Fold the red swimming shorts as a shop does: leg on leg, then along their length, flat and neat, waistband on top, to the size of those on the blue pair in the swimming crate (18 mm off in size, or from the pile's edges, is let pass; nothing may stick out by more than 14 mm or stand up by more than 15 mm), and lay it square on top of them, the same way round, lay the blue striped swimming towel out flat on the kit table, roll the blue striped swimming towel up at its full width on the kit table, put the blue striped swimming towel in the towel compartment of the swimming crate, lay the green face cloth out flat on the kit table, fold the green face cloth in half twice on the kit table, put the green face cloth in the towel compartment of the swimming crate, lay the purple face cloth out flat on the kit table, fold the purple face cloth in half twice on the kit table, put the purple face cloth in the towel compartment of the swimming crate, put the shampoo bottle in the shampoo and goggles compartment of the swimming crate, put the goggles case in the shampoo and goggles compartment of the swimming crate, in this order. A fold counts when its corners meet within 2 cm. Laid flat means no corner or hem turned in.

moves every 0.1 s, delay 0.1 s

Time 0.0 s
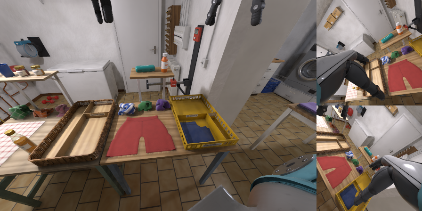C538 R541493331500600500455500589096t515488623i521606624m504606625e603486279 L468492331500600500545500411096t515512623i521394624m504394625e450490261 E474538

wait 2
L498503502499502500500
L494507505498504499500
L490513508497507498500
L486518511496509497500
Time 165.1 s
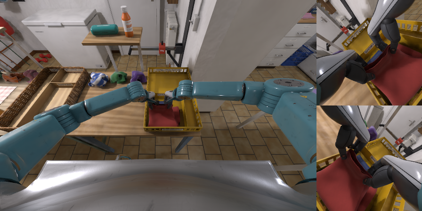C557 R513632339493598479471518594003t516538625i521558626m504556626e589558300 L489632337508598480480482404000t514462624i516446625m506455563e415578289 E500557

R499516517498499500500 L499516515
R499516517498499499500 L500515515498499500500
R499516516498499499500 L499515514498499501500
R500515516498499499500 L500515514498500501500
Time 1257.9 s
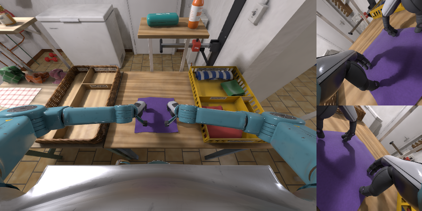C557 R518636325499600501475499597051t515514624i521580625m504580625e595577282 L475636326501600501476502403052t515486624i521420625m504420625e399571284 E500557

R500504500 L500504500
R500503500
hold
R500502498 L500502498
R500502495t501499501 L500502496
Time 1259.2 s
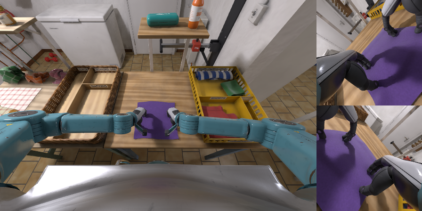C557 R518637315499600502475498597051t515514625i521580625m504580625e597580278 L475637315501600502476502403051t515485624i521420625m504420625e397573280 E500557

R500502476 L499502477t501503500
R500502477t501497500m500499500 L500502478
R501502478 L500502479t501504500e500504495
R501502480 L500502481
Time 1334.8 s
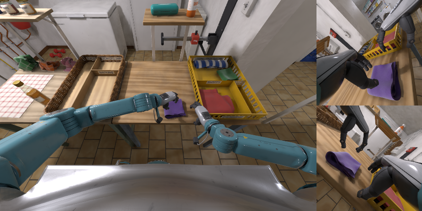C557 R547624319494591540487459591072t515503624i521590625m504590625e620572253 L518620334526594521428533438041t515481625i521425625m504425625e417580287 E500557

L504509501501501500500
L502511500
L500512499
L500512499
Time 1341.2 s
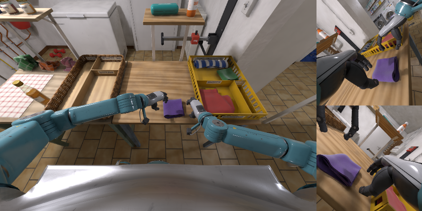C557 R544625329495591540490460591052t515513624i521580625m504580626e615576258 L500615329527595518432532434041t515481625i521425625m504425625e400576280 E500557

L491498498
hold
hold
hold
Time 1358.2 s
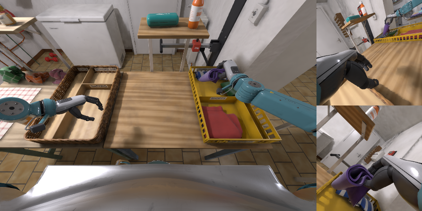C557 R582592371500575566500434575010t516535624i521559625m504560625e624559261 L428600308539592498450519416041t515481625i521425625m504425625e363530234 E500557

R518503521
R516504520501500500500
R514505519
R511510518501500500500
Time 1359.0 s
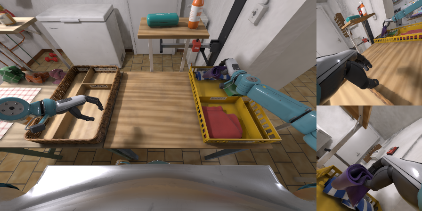C557 R593601386499574568499432574010t516535624i521559625m504560625e617565269 L428600308539592498450519416041t515481625i521425625m504425625e363530234 E500557

R501523501501501500500e486521498
R500521499501501500500e487520497
R500520499501500500500e486519497
R500515500501500500500e487516498
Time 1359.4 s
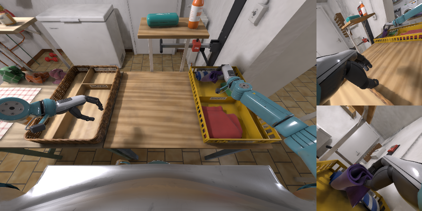C557 R594611387500573569500431573010t516535624i521559625m504560625e611574268 L428600308539592498450519416041t515481625i521425625m504425625e363530234 E500557

R500511500e490512498
R500506500501500500500e495507499
Re498502500
hold
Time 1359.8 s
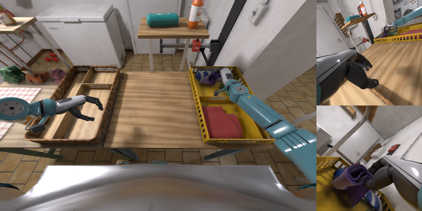C557 R594615387500572570500430572010t516535624i521559625m504560625e607579268 L428600308539592498450519416041t515481625i521425625m504425625e363530234 E500557

hold
hold
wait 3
R499499499
hold
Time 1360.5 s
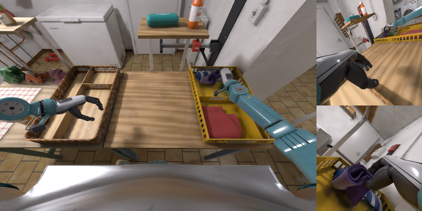C557 R594615387500572570500430572010t516535624i521559625m504560625e607579268 L428600308539592498450519416041t515481625i521425625m504425625e363530234 E500557

hold
hold
R500502499501500500500
R500504498502500500500
R499505497502500500500
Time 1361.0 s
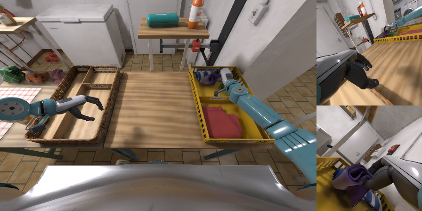C557 R593615387500571570500430571010t516535624i521559625m504560625e607580267 L428600308539592498450519416041t515481625i521425625m504425625e363530234 E500557

R500505495502500500500
R500505493
R501504491
R500503491499500500500
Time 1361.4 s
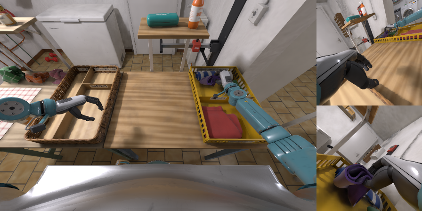C557 R593617384499570572500428570010t516535624i521559625m504560625e604584264 L428600308539592498450519416041t515481625i521425625m504425625e363530234 E500557

R500504490
R500505490498500500500
R500507491497500500500
R500507493497500500500
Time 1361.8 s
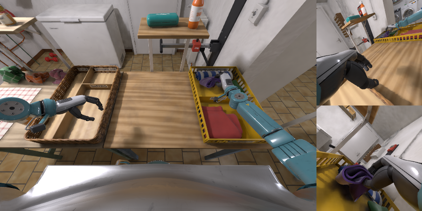C557 R593619380499572570500430572010t516535624i521559625m504560625e608583261 L428600308539592498450519416041t515481625i521425625m504425625e363530234 E500557

R499508493496500500500
R500508494495500500500
R501508495495500500500
R500508495494500500500
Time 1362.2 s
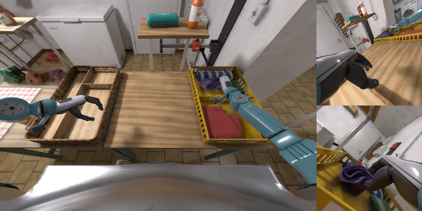C557 R593622377500575566500434575010t516535624i521559625m504560625e610581260 L428600308539592498450519416041t515481625i521425625m504425625e363530234 E500557

R500507496494500500500
R500505498494500500500
R500504499495500500500m500496499
R500502499497500500500
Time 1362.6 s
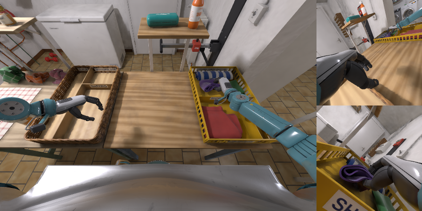C557 R593626375500580560500440580010t516534624i521559625m504559625e613576262 L428600308539592498450519416041t515481625i521425625m504425625e363530234 E500557

R500501499
hold
hold
hold
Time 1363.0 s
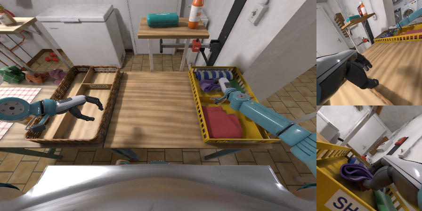C557 R593626375500582558500442582010t516534624i521559625m504559625e614575263 L428600308539592498450519416041t515481625i521425625m504425625e363530234 E500557

hold
R499499496498503500500
R499499492497506500500
R499500491496507500500
R498501493495507500500
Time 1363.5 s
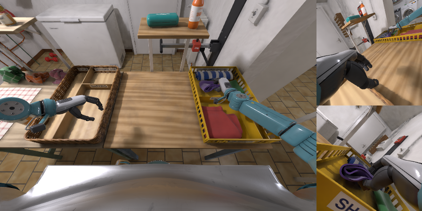C557 R593626373502583556503444583010t516534624i521559625m504559625e615573263 L428600308539592498450519416041t515481625i521425625m504425625e363530234 E500557

R499500496496507500500
R499500497496506501500
R499500498497504501500
hold
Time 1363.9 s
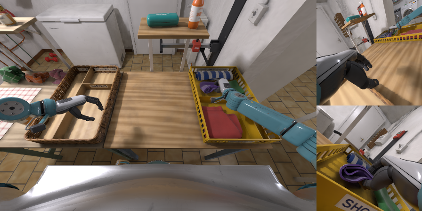C557 R593626371507586550513450586010t515534624i521558624m504559625e616572264 L428600308539592498450519416041t515481625i521425625m504425625e363530234 E500557

hold
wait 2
R500502502499499500500
R500505503498497500500
R501506503498496500500
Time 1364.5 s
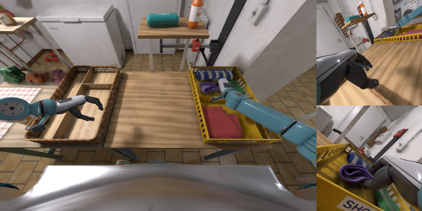C557 R593626371507587549513451586010t515534624i521558624m504559625e616572265 L428600308539592498450519416041t515481625i521425625m504425625e363530234 E500557

R501507502498497500500
R500508502496497501500
R499508502495497501500
R500507502495498500500
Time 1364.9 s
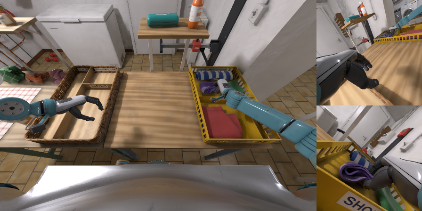C557 R593630372504589546509454588010t516534624i521558624m504559625e615571266 L428600308539592498450519416041t515481625i521425625m504425625e363530234 E500557

R500505501496498500500
R501503500
hold
R500501500499500500500
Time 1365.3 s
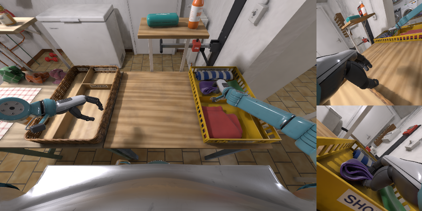C557 R593632372503591541506459591010t516534624i521558624m504559625e615569268 L428600308539592498450519416041t515481625i521425625m504425625e363530234 E500557

hold
hold
hold
R500500501501499500500i499494498
R500501501t500509497i500496499m500499499
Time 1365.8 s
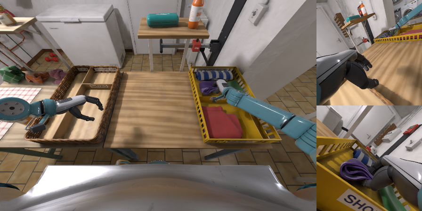C557 R593632372503591541506459591010t516533624i521558624m504559625e615569269 L428600308539592498450519416041t515481625i521425625m504425625e363530234 E500557

R500502501502499500500t500500499i500504500m500504500
R500501502t500498500i500505501m500504501
R500500502502499500500t500492500i500510501m500510501
R500500501t500486500i500514500m500514500
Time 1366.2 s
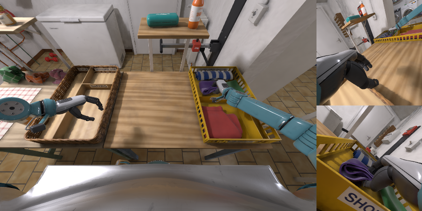C557 R593632373503590543505457590017t515531624i521563625m504563625e614571268 L428600308539592498450519416041t515481625i521425625m504425625e363530234 E500557

Rt500487500i500512500
Rt500494500i500505500m500504500
Rt499500500
Rt500502500i500498500
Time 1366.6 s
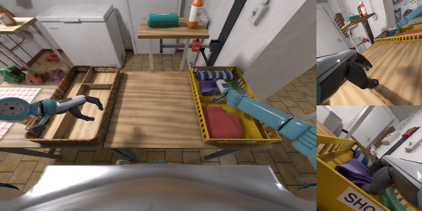C557 R593632373502590544504456590041t515519624i521575625m504574625e614571268 L428600308539592498450519416041t515481625i521425625m504425625e363530234 E500557

R500501501496500500500
R500502502492500501500i500501500
R501502502490500501500t500504500i500498500m500499500
R500503500490500500500t500506499i500497499m500498499
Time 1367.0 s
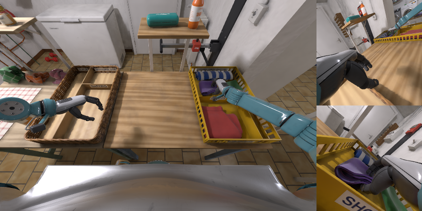C557 R593633374502593537504463593038t515520624i521574625m504573625e614569270 L428600308539592498450519416041t515481625i521425625m504425625e363530234 E500557

R500502499493500500500t500503500i500498500m500499500
R500500498495500500500t500498500i500502500m500502500
R500500497496500501500t500491501i500507501m500506501
R500500497496500501500t500495500i500503500m500502500
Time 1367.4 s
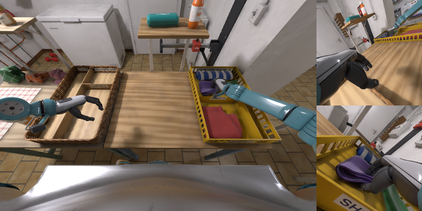C557 R593634373502596528504472596036t515523624i521573625m504574625e615564274 L428600308539592498450519416041t515481625i521425625m504425625e363530234 E500557

R500500496496500500500t500492500i500507500m500507500
R500499496496500500500t500498500i500501500m500502500
R500500497496500500500t500493500i500506500m500508500
R500500498497500500500t500494500i500506500m500508500e501493505
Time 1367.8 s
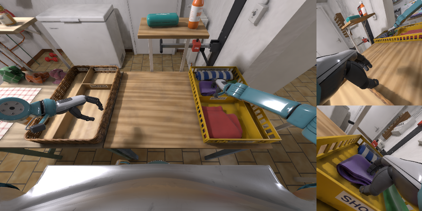C557 R593634371501597523505477597049t515515624i521579625m504580625e616561275 L428600308539592498450519416041t515481625i521425625m504425625e363530234 E500557

Ri500505500m500508500
hold
hold
hold
R500491501m501500500
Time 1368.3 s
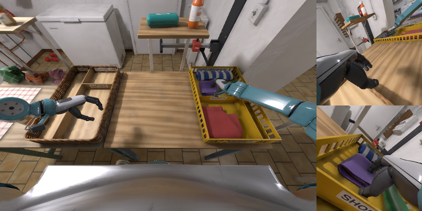C557 R593633370501598521505479598061t515510624i521584625m504588625e616559276 L428600308539592498450519416041t515481625i521425625m504425625e363530234 E500557

R500483500m500499500
R500479500m500497500
R500481500
R499481500
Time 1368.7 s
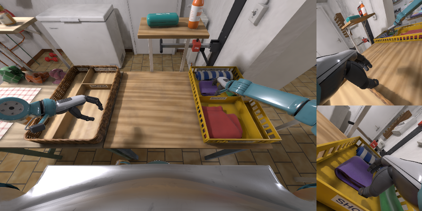C557 R593628370501598521505479598061t515509624i521584625m504587625e618557275 L428600308539592498450519416041t515481625i521425625m504425625e363530234 E500557

R502482500t500498500i500502500m500501500
R510481499502498500500
R521481498504497500500t500497500i500503500m500502500
R532481497505496500500t500497500i500503500m500503500
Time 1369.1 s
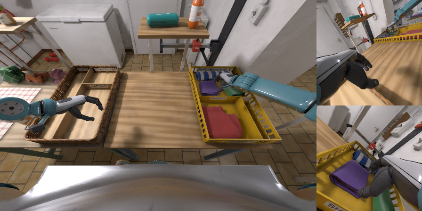C557 R595620370501598522504478598063t515508624i521585625m504586625e621552273 L428600308539592498450519416041t515481625i521425625m504425625e363530234 E500557

R539482496505496500500m500502500
R537486496505496500500t500496500i500504500m500503500
R528490497504496500500i500503500
R515495499m500502500
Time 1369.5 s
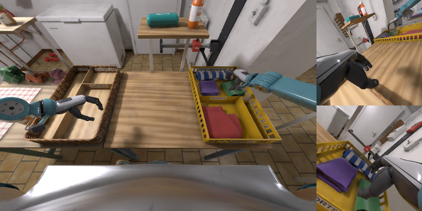C557 R609612369500596529498471596069t515505624i521589625m504589625e626547267 L428600308539592498450519416041t515481625i521425625m504425625e363530234 E500557

hold
hold
hold
R495511502499504501500t500503500i500497500m500497500
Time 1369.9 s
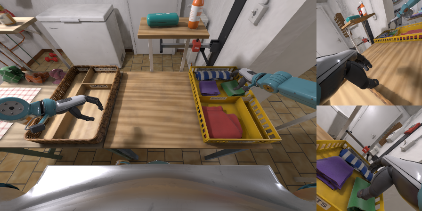C557 R613611369499595530496470595073t515503624i521591625m504591625e627545266 L428600308539592498450519416041t515481625i521425625m504425625e363530234 E500557

R492521505497509501500t500508500i500492500m500492500
R491525506496512500500t500512500i500488500m500488500
R492523506497512500500t500512500i500488500m500488500
R494522504497511500500t500511500i500488500m500488500e488513512
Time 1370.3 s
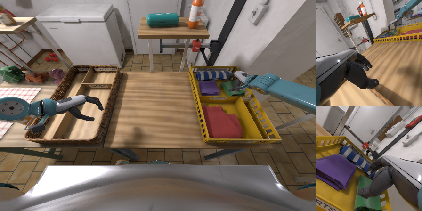C557 R610619371502596526509474596054t515512624i521581625m504581625e622553270 L428600308539592498450519416041t515481625i521425625m504425625e363530234 E500557

R496520503496510500500t500510500i500488500m500488500e489510512
R497518502t500509500i500490500m500490500
R498519500499502500500t500509500i500495500m500495500
R500517500t500501500
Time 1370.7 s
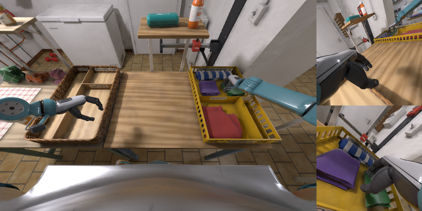C557 R608627372504597522519478596031t515523624i521568626m504568625e619556273 L428600308539592498450519416041t515481625i521425625m504425625e363530234 E500557

R500515500t501505499i500494499m500497499
R500512500t500500499i500499500m500499500
R499508500t500505499i500497499m500498499
R499504499500503500500t500500501i500502500m500500501
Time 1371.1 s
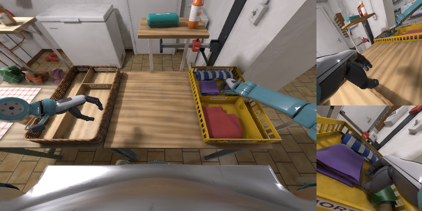C557 R608633372504597522520478595021t515528624i521563625m504565625e617560274 L428600308539592498450519416041t515481625i521425625m504425625e363530234 E500557

R498501499500505500500t500501500i500498500m500499500
R496500500500506500500t500506499i500495499m500497499
R496500500500506499500t500500501i500501500m500501500
R495500499500505499500t500498501
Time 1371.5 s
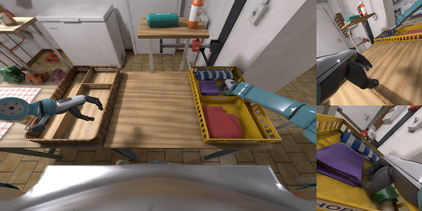C557 R608634371505597522525478594018t515530624i521562625m504564625e616562274 L428600308539592498450519416041t515481625i521425625m504425625e363530234 E500557

R494500499500505500500i500504501m500502501
R495500499500506500500
R495500499500506500500
R496500499500506500500
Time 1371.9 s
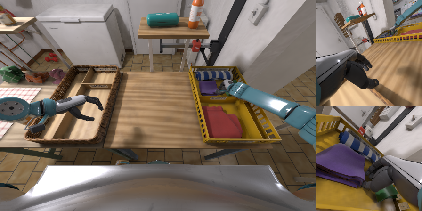C557 R605634371508597521533477592022t515528625i521565625m504565626e615563275 L428600308539592498450519416041t515481625i521425625m504425625e363530234 E500557

R498500500500505500500
R499500500500503500500
hold
hold
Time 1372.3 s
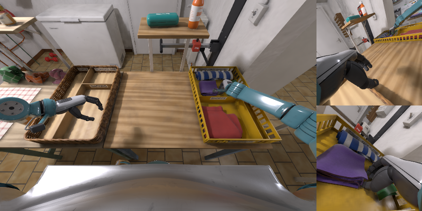C557 R604634371509597521539477589022t515528625i521565625m504565626e614564275 L428600308539592498450519416041t515481625i521425625m504425625e363530234 E500557

R503500500500497500500
R506500501500494500500
R508500501500493500500
R506500501500493500500
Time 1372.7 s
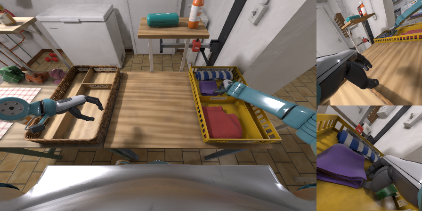C557 R605634371508597521536477591022t515528625i521565625m504565626e614564275 L428600308539592498450519416041t515481625i521425625m504425625e363530234 E500557

R505500501500493500500
R505499501500493500500
R504499501500493500500
R502499501500493500500
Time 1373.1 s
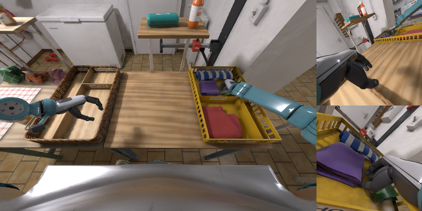C557 R608634371506597522526477594022t515528625i521565625m504565626e616562274 L428600308539592498450519416041t515481625i521425625m504425625e363530234 E500557

hold
hold
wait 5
R500501500
hold
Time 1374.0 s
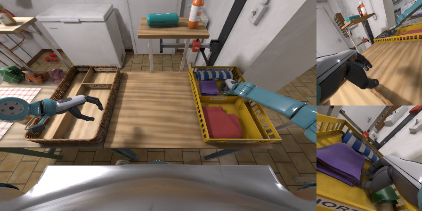C557 R608634372505597522520477595022t515528625i521565625m504565626e616561274 L428600308539592498450519416041t515481625i521425625m504425625e363530234 E500557

hold
hold
R499501501
R497502502500502500500
R497502502
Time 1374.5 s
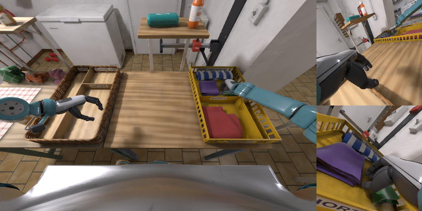C557 R608634372505597522521477595022t515528625i521565625m504565626e616561274 L428600308539592498450519416041t515481625i521425625m504425625e363530234 E500557

R497502502500502500500
R498501501500503500500
R497501500500504500500
R496501499500504500500
